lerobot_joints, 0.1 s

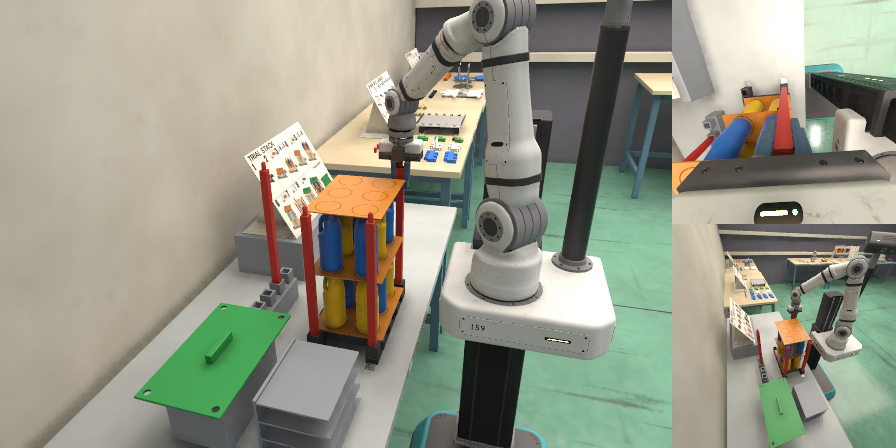R joints 131 6 125 0 50 -132, -192 -288 364, 1 0 -100, 0 100 0, 20. Torso joints 553. Base. Camera 1071 -20 868, -85 -31 -43, -32 95 -5
{"j1.pos": 131.3, "j2.pos": 5.5, "j3.pos": 124.7, "j4.pos": 0.4, "j5.pos": 49.8, "j6.pos": -131.7, "grip.pos": 18, "t1.pos": 552.8, "forward.pos": 0.0, "left.pos": 0.0, "turn_left.pos": 0.0}

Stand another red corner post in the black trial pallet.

{"j1.pos": 131.4, "j2.pos": 6.2, "j3.pos": 125.3, "j4.pos": 0.5, "j5.pos": 48.6, "j6.pos": -131.8, "grip.pos": 12, "t1.pos": 552.8, "forward.pos": 0.0, "left.pos": 0.0, "turn_left.pos": 0.0}
